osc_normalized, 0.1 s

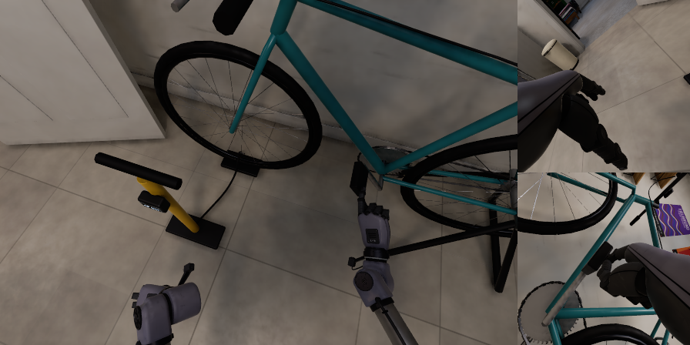R 370 -422 418, 63 -71 -32, 70 34 63, 0, tips 33 78 95, 26 110 121, 5 41 64, -11 37 59, -27 36 54. L 284 265 327, -4 7 -100, -33 -94 -5, 96, tips 15 12 123, 26 -105 124, 5 -106 125, -16 -106 122, -40 -102 103. Base. Head -14 64. Camera 220 -15 1149, 43 -11 -90, -24 -97 0

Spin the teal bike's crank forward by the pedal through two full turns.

[0.041, 0.072, -0.106, 0.036, 0.053, 0.010, 1.00, 0.000, 0.000, 0.000, 0.000, 0.000, 0.000, 0.000, 0.000, 0.000, 0.000, 0.000, 0.000, 0.000, 0.000, 0.000, 0.000, 0.000, 0.000, 0.000, 0.000, 0.000, -1.00, 0.000, 0.000, 0.000, 0.000, 0.000, 0.000, 0.000, 0.000, 0.000, 0.000, 0.000, 0.000, 0.000, 0.000, 0.000, 0.000, 0.000, 0.000, 0.000, 0.000]
